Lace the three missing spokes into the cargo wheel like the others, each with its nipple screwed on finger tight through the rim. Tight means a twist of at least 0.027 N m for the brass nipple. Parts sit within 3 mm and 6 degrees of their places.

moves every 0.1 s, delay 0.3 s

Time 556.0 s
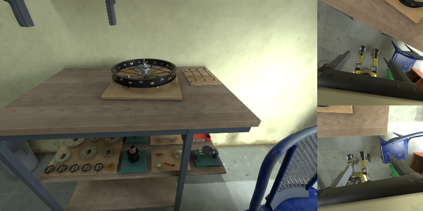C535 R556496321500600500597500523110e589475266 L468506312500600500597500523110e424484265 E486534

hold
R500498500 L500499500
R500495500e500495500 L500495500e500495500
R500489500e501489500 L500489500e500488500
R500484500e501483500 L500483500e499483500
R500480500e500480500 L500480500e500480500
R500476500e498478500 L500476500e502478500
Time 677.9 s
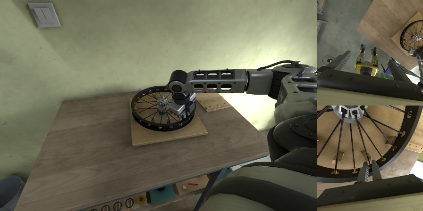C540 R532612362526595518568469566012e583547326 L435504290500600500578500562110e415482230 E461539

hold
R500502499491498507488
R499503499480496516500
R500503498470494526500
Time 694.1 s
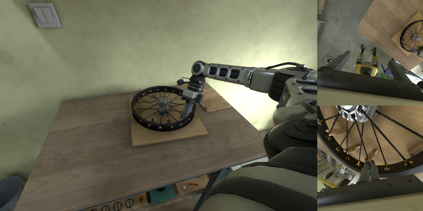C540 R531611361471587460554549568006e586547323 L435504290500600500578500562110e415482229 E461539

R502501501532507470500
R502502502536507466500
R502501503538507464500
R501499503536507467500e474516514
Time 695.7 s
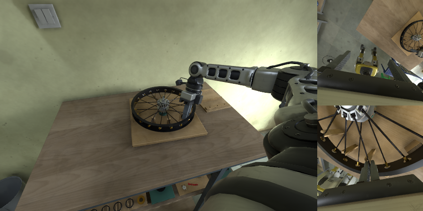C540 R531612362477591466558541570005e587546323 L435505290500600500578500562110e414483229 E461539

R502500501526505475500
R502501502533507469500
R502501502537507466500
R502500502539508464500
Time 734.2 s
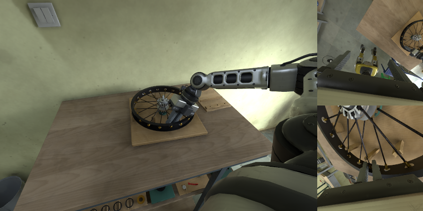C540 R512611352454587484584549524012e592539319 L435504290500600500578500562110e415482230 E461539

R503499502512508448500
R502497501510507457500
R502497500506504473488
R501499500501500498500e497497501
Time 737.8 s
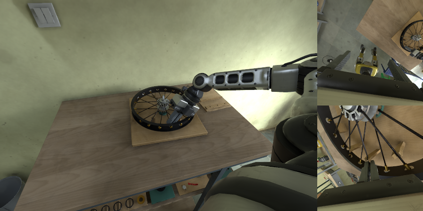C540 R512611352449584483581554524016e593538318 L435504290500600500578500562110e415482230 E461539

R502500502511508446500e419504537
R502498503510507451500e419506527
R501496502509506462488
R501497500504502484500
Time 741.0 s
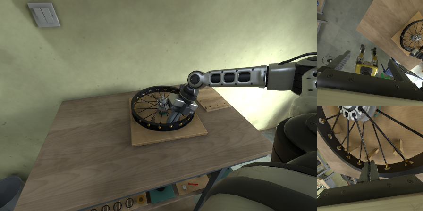C540 R513611352451585483582552523004e593538319 L435504290500600500578500562110e415482230 E461539

R504501501510507452500e447501535
R504501502511508447500
R504499503511508447500
R502497502510506457500
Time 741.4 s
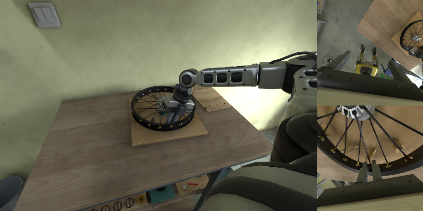C540 R513612352479597490595523522012e586540324 L435504290500600500578500562110e415482230 E461539

R501497500506504474488
R501499499500500499500
R500501499495497522500
R498504498491494541500
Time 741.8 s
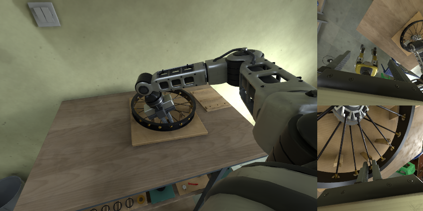C540 R514611353543590502590457511012e555541337 L435503290500600500578500562110e415482230 E461539

R497504497489492550500
R496503497489491551500
R496502496490492548500
R497501497492493540500
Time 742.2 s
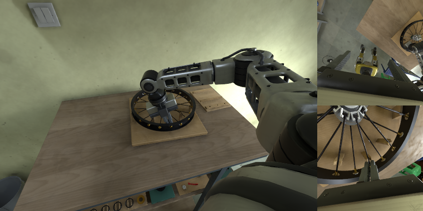C540 R514611353525597499596475514004e568541334 L435504290500600500578500562110e415482230 E461539

R498501497494495531514
R499502498498498510508
R500502499503502487500
R500502499506504468500e477500519
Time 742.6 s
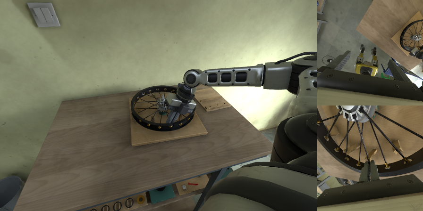C540 R513610352463592487589539523004e591539320 L435504290500600500578500562110e415482230 E461539

R501502500508506457500e460501530
R502502501510508450500e440504537
R504501502511509446500e421507537
R503498502511508450500
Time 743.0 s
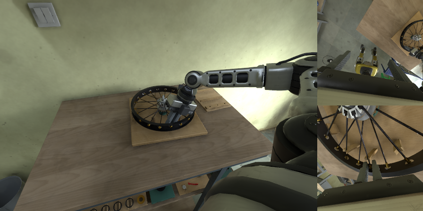C540 R513612352468594488591534523012e589539322 L435504290500600500578500562110e415482230 E461539

R502497501509506460500
R502498500505503475500
R501499499502501489500
hold
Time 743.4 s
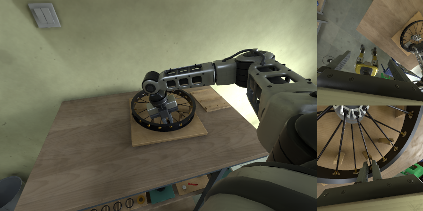C540 R514612352540592501591461511012e560542336 L435504290500600500578500562110e415482229 E461539

hold
hold
R500501500497498511488
R500501500495496525500
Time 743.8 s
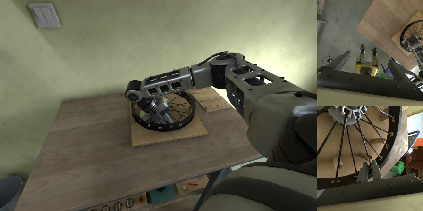C540 R514612352559580504580440506012e549544338 L435504290500600500578500562110e415482230 E461539

R499501500492494540500
R498502499489493550500
R497500499489492552500
R496499498490492550500
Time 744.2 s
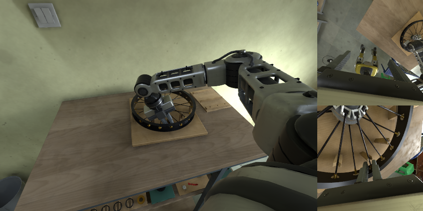C540 R514612352537593501592463512012e558542337 L435504290500600500578500562110e415482230 E461539

R497498499492494543500
R499498500494496534508
R499500500498499513500
R500501500502502489500
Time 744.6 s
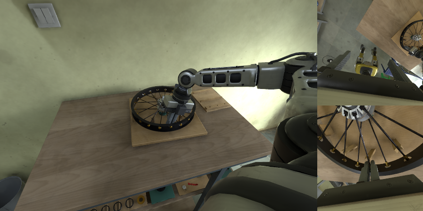C540 R513612352473596489593529523005e588540323 L435504290500600500578500562110e415482229 E461539

R500502499505504470500
R502503501507506457500e462504529
R502502502509508450500e442504537
R503500502511508446500e422505538
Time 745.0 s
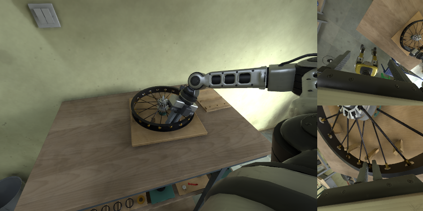C540 R513612352460590486587543523013e592539319 L435504290500600500578500562110e415482230 E461539

R503499501511507449500
R502497501509506459500
R501498500505503479487e461501507
R501500500500499504500e505494500
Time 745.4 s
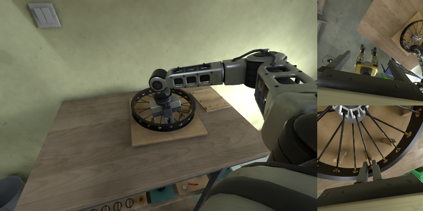C540 R514612352521598497597480515013e569541333 L435504290500600500578500562110e415482230 E461539

R499502500495496527500e545492492
R497503499491493544500e574494479
R496502498489492552500e580495468
R496502497489492552500
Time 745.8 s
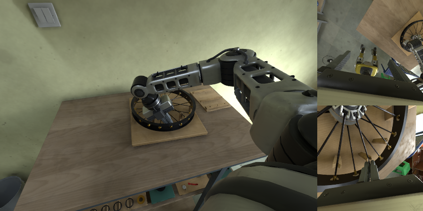C540 R514611353550586503586450509005e554541338 L435504290500600500578500562110e415482230 E461539

R496500497490492548500
R497499497492493539500
R499499498495496526515
R500500498500500503508
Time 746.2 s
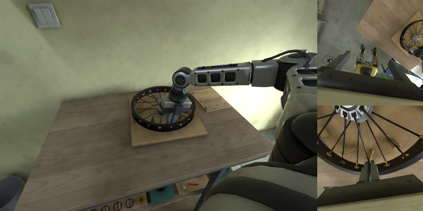C540 R513612352474596490594528522005e585539325 L435504290500600500578500562110e415482229 E461539

R500501499504503481500
R501502499506505464500
R502502500508506454500
R503501501510508448500e434504538
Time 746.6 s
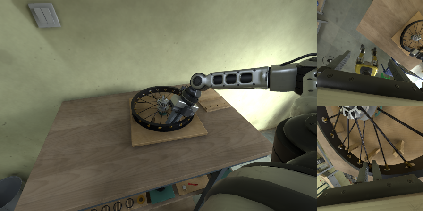C540 R513612352450585484582552523013e593538319 L435504290500600500578500562110e415482229 E461539

R503500502512508446500e417503536
R502498502511507453500
R501497501508505465487
R501498500502502489500
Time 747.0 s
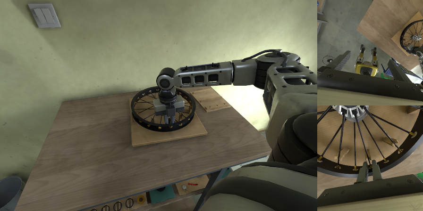C540 R513612352509599496598492518013e575541331 L435504290500600500578500562110e415482230 E461539

R499501500497498514500
R498502500493494535500
R497502499490492548500
R497502498489492552500
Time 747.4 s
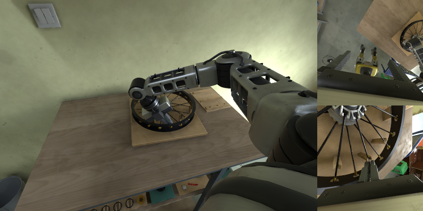C540 R514612352554584503584446507004e552543338 L435504290500600500578500562110e415482229 E461539

R497501497489492551500
R497499498491493545500
R498499498493495536500
R499499499497498518515
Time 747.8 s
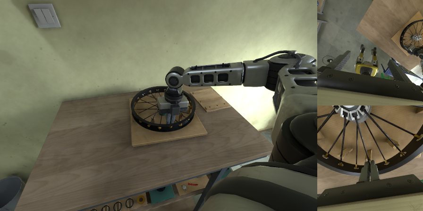C540 R513612352494600494598507520005e581540328 L435504290500600500578500562110e414482230 E461539

R500500499501501494508
R501502499504503473500
R501502500508505459500e466503527
R502502501510507452500
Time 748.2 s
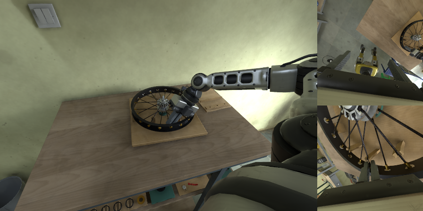C540 R513612352449585484581553523017e593539318 L435504290500600500578500562110e414482229 E461539

R504501502511509447500
R503499502511509447500
R502498501510506457500
R501498500506503473487
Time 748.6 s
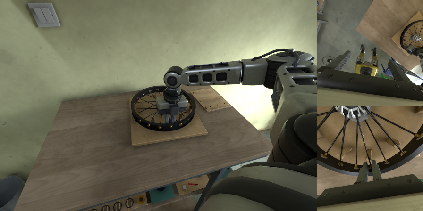C540 R513612352506600496598495518013e580539328 L435504290500600500578500562110e415482230 E461539

R501500500500500498500
R498502499495497523500e537492494
R497503499491494541500e570490482
R496503498489492551500
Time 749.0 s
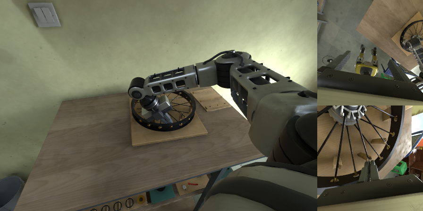C540 R514611353555583503583445508004e552543338 L435504290500600500578500562110e415482230 E461539

R496502497489491552500
R497501497490492549500
R498500497492494541500
R499499498494495532500
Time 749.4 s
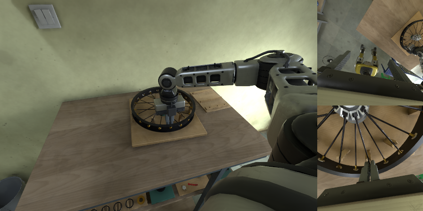C540 R513612352496600494598505519005e576541330 L435505290500600500578500562110e414483230 E461539

R500500499497497518500
R500500499498499507500
hold
hold
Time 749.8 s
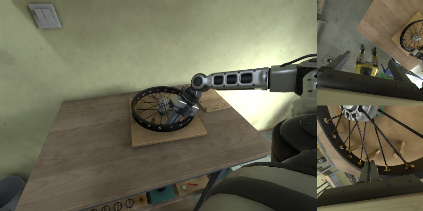C540 R512612352448584484580554524005e593539318 L435505290500600500578500562110e414483229 E461539

R500501499500500500515
R500501499500500500513
hold
hold
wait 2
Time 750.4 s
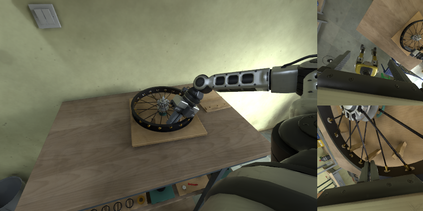C540 R512612352443580482577560524004e594539318 L435505290500600500578500562110e414483229 E461539

R500500501500500499500
R502498501501500496500
R503496502502501492500
R502491501503502484504
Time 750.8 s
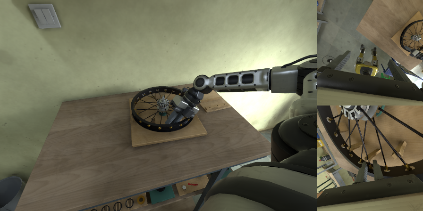C540 R512612352443580482577560524017e594539318 L435505290500600500578500562110e414482229 E461539

R501486501504504477500
R495481501504508473500
R487478501503514472500
R477482502502522477500e461499527
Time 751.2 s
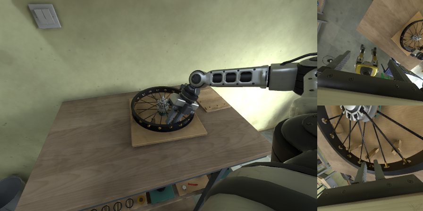C540 R513609352458590486587544524021e593538319 L435505290500600500578500562110e414483229 E461539

R469488503501529484500
R467495504500531490500
R468501504499530494500
R475503504499524496500
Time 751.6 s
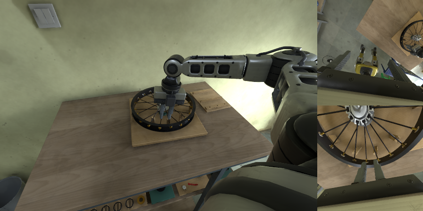C540 R506601353491599495600509500021e581538328 L435504291500600500578500562110e415482230 E461539

R484503503499516498500
R492502502500508499500
hold
hold
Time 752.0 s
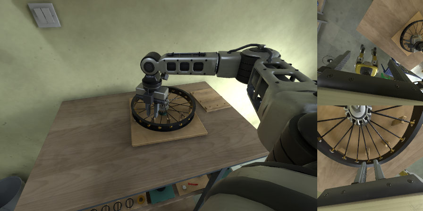C540 R495601355498600496593500464021e565539335 L435504290500600500578500562110e415482230 E461539

R500500500500500501500
hold
R500501500
R500505499
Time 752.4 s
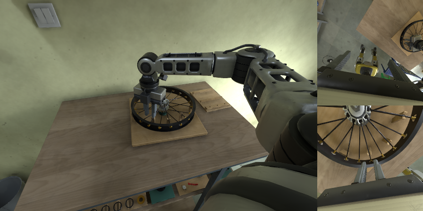C540 R493601356499600496590500457021e562539336 L435504290500600500578500562110e415482230 E461539

R501509499500500499496
R501514499498501495500
R500518499496502491500
R500517500492503483500
